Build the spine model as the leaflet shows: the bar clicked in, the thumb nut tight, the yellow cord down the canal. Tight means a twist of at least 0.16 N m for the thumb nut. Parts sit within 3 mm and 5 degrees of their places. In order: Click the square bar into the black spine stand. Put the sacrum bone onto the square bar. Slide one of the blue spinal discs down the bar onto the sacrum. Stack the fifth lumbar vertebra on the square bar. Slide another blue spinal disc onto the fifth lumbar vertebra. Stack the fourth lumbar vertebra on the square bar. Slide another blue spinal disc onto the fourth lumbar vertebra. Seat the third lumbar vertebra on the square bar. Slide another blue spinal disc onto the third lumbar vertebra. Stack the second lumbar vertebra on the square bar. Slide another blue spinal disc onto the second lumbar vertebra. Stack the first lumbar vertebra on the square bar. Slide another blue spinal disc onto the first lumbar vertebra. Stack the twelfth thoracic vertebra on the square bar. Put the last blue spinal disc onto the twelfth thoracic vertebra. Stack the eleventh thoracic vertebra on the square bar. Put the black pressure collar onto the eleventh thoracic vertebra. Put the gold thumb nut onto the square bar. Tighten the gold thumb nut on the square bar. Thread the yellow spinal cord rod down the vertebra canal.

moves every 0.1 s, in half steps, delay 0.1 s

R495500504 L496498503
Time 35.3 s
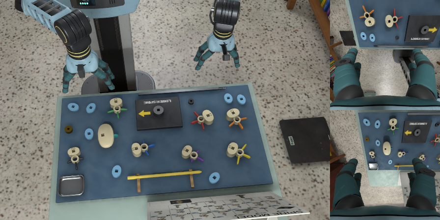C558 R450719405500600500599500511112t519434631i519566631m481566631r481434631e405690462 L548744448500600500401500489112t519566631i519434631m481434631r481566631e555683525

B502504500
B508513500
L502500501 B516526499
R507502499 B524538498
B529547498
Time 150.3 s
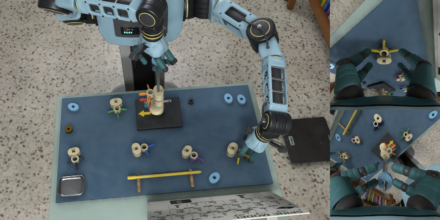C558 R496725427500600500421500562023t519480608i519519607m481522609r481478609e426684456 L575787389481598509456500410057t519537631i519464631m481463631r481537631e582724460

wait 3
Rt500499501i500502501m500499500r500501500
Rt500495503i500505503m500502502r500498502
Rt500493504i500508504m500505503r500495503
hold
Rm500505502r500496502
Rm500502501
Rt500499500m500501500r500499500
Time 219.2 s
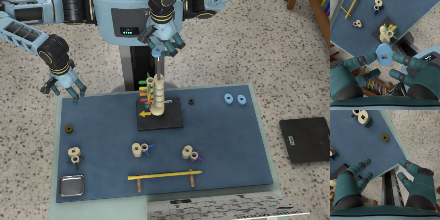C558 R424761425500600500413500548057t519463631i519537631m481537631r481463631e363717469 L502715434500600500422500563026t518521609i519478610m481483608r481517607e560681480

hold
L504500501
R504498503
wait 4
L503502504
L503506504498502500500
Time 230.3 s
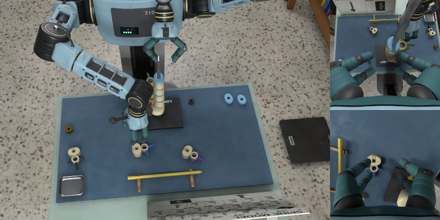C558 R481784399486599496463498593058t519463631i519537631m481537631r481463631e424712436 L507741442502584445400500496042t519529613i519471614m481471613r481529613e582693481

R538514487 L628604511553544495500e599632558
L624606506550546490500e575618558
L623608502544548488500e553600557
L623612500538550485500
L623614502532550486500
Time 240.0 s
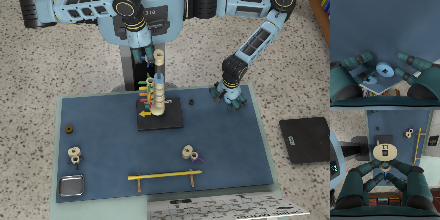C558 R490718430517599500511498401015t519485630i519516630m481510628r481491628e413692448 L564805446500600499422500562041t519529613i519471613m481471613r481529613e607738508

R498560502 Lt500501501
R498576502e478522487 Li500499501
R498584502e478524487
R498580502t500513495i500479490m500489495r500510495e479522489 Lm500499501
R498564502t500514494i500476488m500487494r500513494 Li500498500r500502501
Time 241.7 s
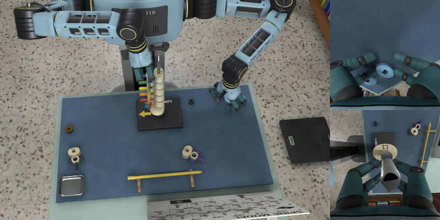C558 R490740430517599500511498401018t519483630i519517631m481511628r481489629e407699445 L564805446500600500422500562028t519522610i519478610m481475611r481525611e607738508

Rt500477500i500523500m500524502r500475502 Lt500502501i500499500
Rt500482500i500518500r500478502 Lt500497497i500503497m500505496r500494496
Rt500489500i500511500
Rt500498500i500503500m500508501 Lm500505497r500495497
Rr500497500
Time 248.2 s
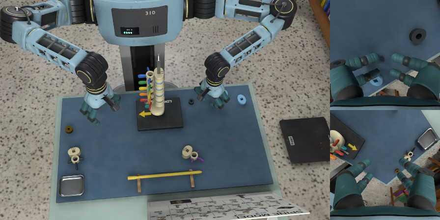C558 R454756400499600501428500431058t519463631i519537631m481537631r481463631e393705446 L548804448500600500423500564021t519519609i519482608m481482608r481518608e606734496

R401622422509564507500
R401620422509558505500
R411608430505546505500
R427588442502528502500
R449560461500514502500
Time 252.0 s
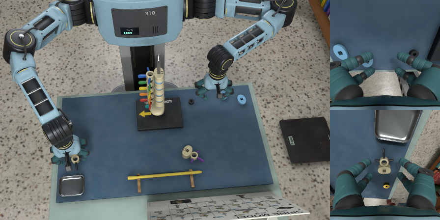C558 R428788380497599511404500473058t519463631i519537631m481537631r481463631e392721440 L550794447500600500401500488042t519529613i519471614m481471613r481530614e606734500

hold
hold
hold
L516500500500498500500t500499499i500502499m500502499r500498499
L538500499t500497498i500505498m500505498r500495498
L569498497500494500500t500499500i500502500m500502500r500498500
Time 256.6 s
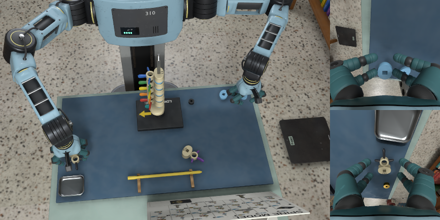C558 R428788380497599511404500473058t519463631i519537631m481537631r481463631e392721440 L579795444500600499404500472026t519522608i519480608m481477608r481522608e607739516

L435370487502482500500e496456437
L427368484502478500500e494444427
L423368484500476500500e488432424
L421370484500474500500e482424425
L421370485502474500500
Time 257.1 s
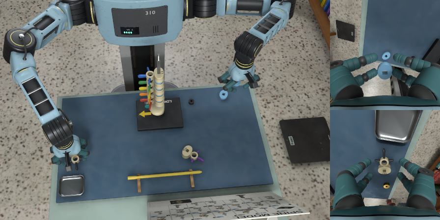C558 R428788380497599511404500473058t519463631i519537631m481537631r481463631e392721440 L569771442500600500407500463026t519522608i519480608m481477608r481522608e607731505

L418372483502474500500
L416372483502474500500
L412376482500476500500
L408378482500476502500
L404382481500476502500e428412438
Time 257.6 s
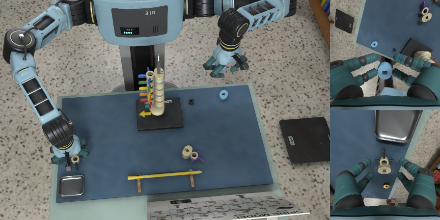C558 R428788379497599510404500473058t519463631i519537631m481537631r481463631e392721440 L551743438501600500416501445026t519522608i519480608m481477608r481522608e600715490

L402384481500474502500e416404450
L398388480500474500500e404398463
L394392480500474500500e394398476
L388406479498474500500e386410475
L382424476498476502500e385428471
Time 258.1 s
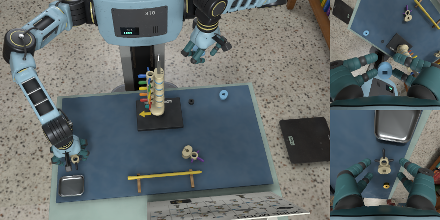C558 R428788379497599510404500473058t519463631i519537631m481537631r481463631e392721440 L531720434501600501427501432026t519522608i519480608m481477608r481522608e583695480

L380456474498480502500e392452465
L384488475498484502500
L404518479
L429536485
L461532493
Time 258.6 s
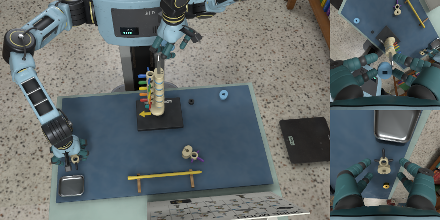C558 R428788379497599511404500473058t519463631i519537631m481537631r481463631e392721440 L508711429501600501437501422026t519522608i519480608m481477608r481522608e562685474

hold
hold
L500502502
hold
hold
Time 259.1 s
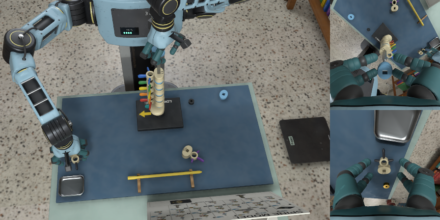C558 R428788380497599510404500473058t519463631i519537631m481537631r481463631e392721440 L503715427501600500437500422026t519522608i519480608m481477608r481522608e560685472

hold
hold
L503500504
hold
hold
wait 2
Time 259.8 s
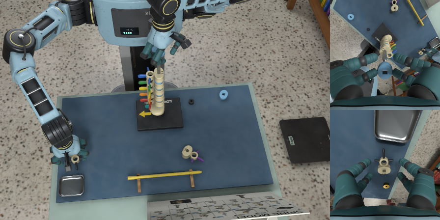C558 R428788379497599511404500473058t519463631i519537631m481537631r481463631e392721440 L503715427500600500437500422026t519522608i519480608m481477608r481522608e560685472

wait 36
L504506503499498504500
L503514504497498506500
L503520504
L501524504
L502528502
L500532502
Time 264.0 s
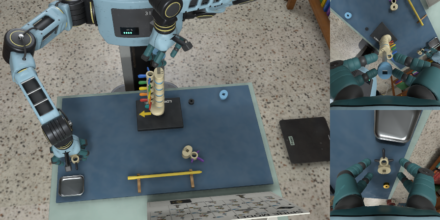C558 R428788380497599511404500473058t519463631i519537631m481537631r481463631e392721440 L504719428498600499438498422026t519522608i519480608m481477608r481522608e563686473

L502534502
L501532504
hold
L502510502
hold
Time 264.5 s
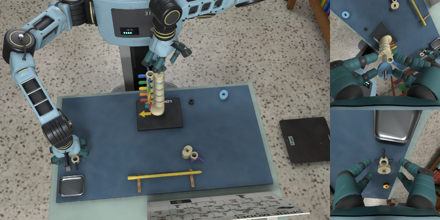C558 R428788379497599511404500473058t519463631i519537631m481537631r481463631e392721440 L504725428498600499438498422026t519522608i519480608m481477608r481522608e565688472

hold
hold
hold
hold
hold
hold
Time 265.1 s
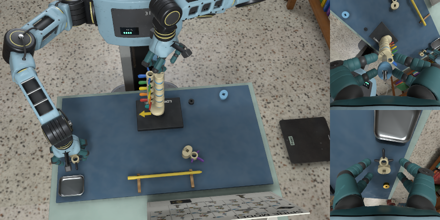C558 R428788379497599511404500473058t519463631i519537631m481537631r481463631e392721440 L504725428498600499438498422026t519522608i519480608m481477608r481522608e565688472

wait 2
Lm500502500
Lt500502502i500497502m500499501r500501501
Lt500505503i500494503m500496502r500504502
Lt500505504i500493504m500496503r500505503
Lt500504502m500496503r500505503
Lr500503502
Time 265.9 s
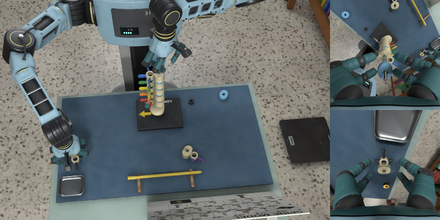C558 R428788379497599511404500473058t519463631i519537631m481537631r481463631e392721440 L504725428498600499438498422034t519526611i519475610m481475610r481525610e565688472

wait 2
Lr500499500
hold
L500498502495500493500
L502496502486500484500
L501494504476500469500e465470518
L499492504467500457500
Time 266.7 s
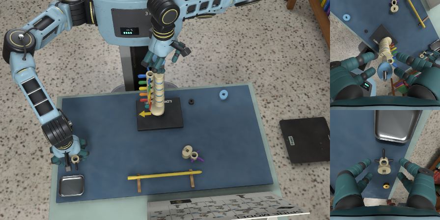C558 R428788379497599511404500473058t519463631i519537631m481537631r481463631e392721440 L504725427503600495438498422038t519527611i519473612m481473612r481527612e564687472

L499490504462500449500
L497490504459500446500
L499488504457500444500
L499490504457500444500
L499488504457500444500
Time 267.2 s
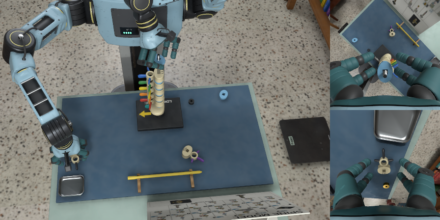C558 R428788380497599511404500473058t519463631i519537631m481537631r481463631e392721440 L504723427533590472437499422038t519527611i519473612m481473612r481527612e554680478

L497490504457500444500e425474534
L497490506461500446500
L497492506464500453500
L499494506472500466500
L501496504
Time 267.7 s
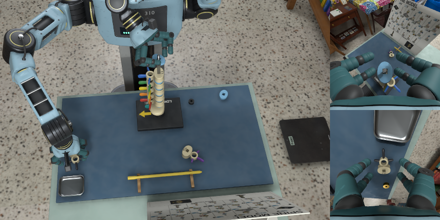C558 R428788380497599511404500473058t519463631i519537631m481537631r481463631e392721440 L504720427564557448437500422038t519527611i519473612m481473612r481527612e539675484

L504498503493500491500
hold
hold
hold
Lt500497498i500503497m500503497r500497497
Li500507497m500507497r500493497
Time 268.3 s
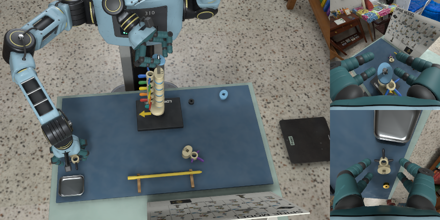C558 R428788379497599511404500473058t519463631i519537631m481537631r481463631e392721440 L504720427568550446437500422038t519527611i519473612m481473612r481527612e536674486

Lt500497498i500503498m500504498r500498498
Lt500497499i500503499m500503499r500497499
Lm500501499r500499499
Lt500499499i500504498m500504498r500496498
Lt500498499i500506497m500507497r500493497
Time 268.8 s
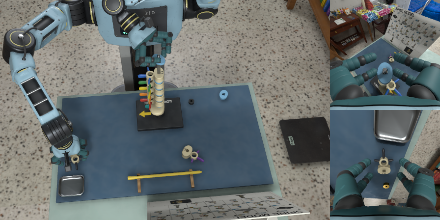C558 R428788379497599511404500473058t519463631i519537631m481537631r481463631e392721440 L504720427568550446437500422029t519523609i519477609m481477610r481523610e536674486

Lt500497498i500507496m500508496r500492496
Lr500492496
Li500503499
Li500501500
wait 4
L501498504
L501498504500502500500
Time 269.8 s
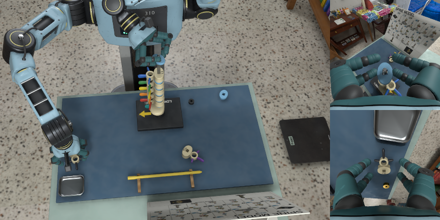C558 R428788379497599511404500473058t519463631i519537631m481537631r481463631e392721440 L504720427568550446437500422019t519520607i519484606m481478609r481522609e536674486

L500496502500512500500
L500498500500524500500
L498498500500542502500
L498500500500556502500e581506495
L496498499500564502500e601518485
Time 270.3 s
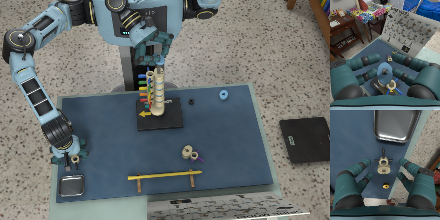C558 R428788379497599511404500473058t519463631i519537631m481537631r481463631e392721440 L504719427563550441432501427019t519520607i519484606m481478609r481522609e540674487

L496500499500568500500e613532473
L494498499500568500500
L494498499500568500500
L496498501498558502500
L496500501498548502500m500507496
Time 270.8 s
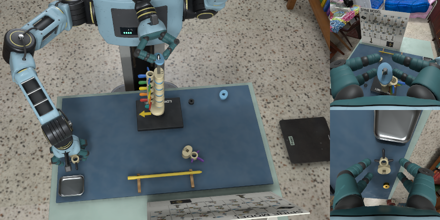C558 R428788379497599511404500473058t519463631i519537631m481537631r481463631e392721440 L502720425527550418405500469019t519520607i519484606m481478609r481522609e561679484

L498510502500530500500
L498522502
L500536502
L502546502
L501556504
